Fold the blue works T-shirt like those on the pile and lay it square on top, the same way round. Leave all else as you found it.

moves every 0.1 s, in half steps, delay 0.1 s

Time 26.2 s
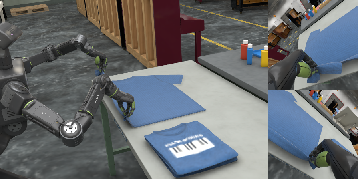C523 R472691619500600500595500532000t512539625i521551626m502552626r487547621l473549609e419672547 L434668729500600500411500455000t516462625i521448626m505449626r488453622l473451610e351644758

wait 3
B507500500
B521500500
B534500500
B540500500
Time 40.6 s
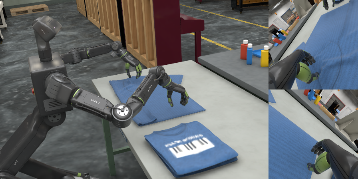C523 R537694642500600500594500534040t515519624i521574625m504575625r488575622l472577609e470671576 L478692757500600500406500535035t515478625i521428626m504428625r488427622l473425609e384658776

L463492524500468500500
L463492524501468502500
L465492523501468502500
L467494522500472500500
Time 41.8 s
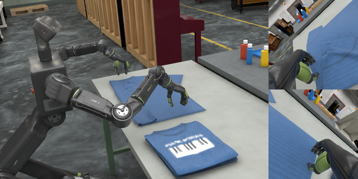C523 R537694642500600500594500534040t515519624i521574625m504575625r488575622l472577609e470671576 L461689769501600500402501481036t515478625i521428626m504428625r488427622l473425609e363652780

hold
L499498498500498500500
L500510496501498502500
L503524494501498502500e509502499
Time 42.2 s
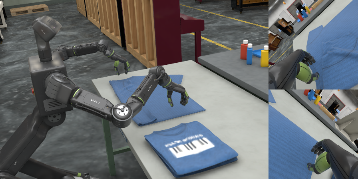C523 R537694642500600500594500534040t515519624i521574625m504575625r488575622l472577609e470671576 L461690769500600500402500480036t515478625i521428626m504428625r488427622l473425609e363652780

L505534492499496503500
L507536491499494503500
L504536491
L503528494500496500500
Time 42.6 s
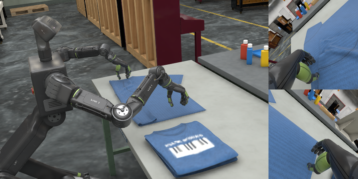C523 R537694642500600500594500534040t515519624i521574625m504575625r488575622l472577609e470671576 L462698768498600500403498477036t515478625i521428626m504428625r488427622l473425609e365654780

L501516495
hold
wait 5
L499500498
L499504498
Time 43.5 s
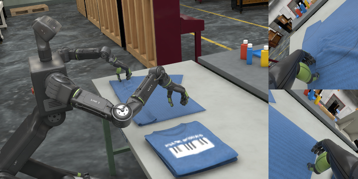C523 R537694642500600500594500534040t515519624i521574625m504575625r488575622l472577609e470671576 L463701767498600499403498475036t515478625i521428626m504428625r488427622l473425609e366655780

L499504498
L497502499
L497502499
L499502498
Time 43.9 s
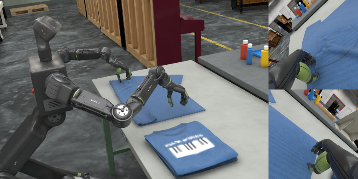C523 R537694642500600500594500534040t515519624i521574625m504575625r488575622l472577609e470671576 L463702767498600499403498475036t515478625i521428626m504428625r488427622l473425609e366656780

L499502498
hold
Lt500501500
L499504498
Li501500499
L497502499
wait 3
L499502498500500504500i500499501
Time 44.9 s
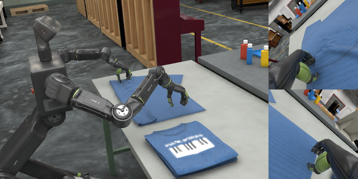C523 R537694642500600500594500534040t515519624i521574625m504575625r488575622l472577609e470671576 L463703767498600499403498475036t515479624i522428625m504428625r488427622l473425609e366656780

L499504498500500507500
Lt500501500i499500501
hold
L497504499i499499500
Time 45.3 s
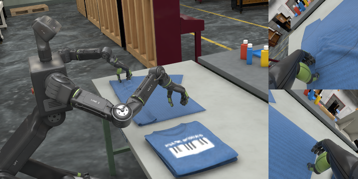C523 R537694642500600500594500534040t515519624i521574625m504575625r488575622l472577609e470671576 L463702767496600499403496475036t515479624i521428625m504428625r488427622l473425609e367656780

hold
Li500498500
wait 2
L495504499t500513500i500484500m500488500r500488500l500488500
L494504497500500500500t500529499i500469499m500481501r500481501l500477497
L492504498499500498500t500532497i500465497m500481500
L492504498t501526496i500471495m500481499r500486499l500489496
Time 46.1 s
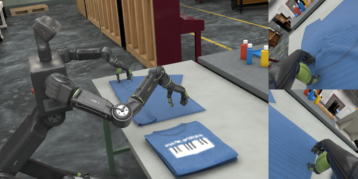C523 R537694642500600500594500534040t515519624i521574625m504575625r488575622l472577609e470671576 L463702767496600499403496475059t515491625i521416626m504418626r487416622l472413609e366656780

L492504498t500505499i500485495m500485498l500497499
L491502496t500494502i500494498m500488499
L491502496500500500500t500491503i501500501
L492500495i500508503
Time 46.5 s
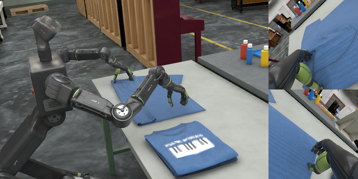C523 R537694642500600500594500534040t515519624i521574625m504575625r488575622l472577609e470671576 L461703767497600499403497475096t515510623i521388621m504398624r487403621l472402606e365655780

L494500497t500494501i500513504m500503501r500504500l500503501
L492502498t500489502i500515504m500507502
L491502496t501482501i500514503m500510501
L491504496t501480501i500513502m500509501
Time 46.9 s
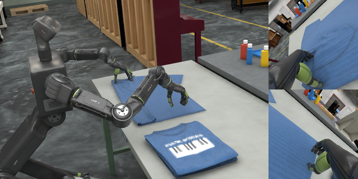C523 R537694642500600500594500534040t515519624i521574625m504575625r488575622l472577609e470671576 L460703766498600499403497476088t515502625i521399625m504398625r487405621l472405607e363655780

L491504496t501487500i500508501m500505500
L491504496t500495499i500506500m500503500r500503500l500502501
L492506498500500500500t500501499i500503499m500502500r500505500l500504502
L492504498t500503499m500503500r500506500l500505502
